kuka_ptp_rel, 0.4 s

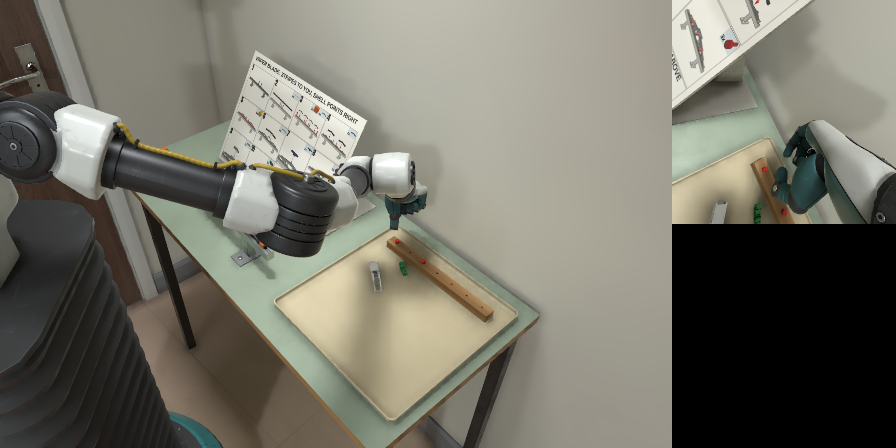R joints -22 71 77 66 -32 10, 336 -679 85, -8 -6 -100, 95 -30 -6, 7, tips 18 31 107, 18 63 108, 6 44 74, -9 40 66, -21 39 59. Torso joints 451. Base. Camera -564 -571 916, 73 2 -68, 3 -100 0

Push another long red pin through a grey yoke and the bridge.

PTP_REL {A1 2.64, A2 -2.18, A3 -3.46, A4 4.42, A5 1.10, A6 -4.79}
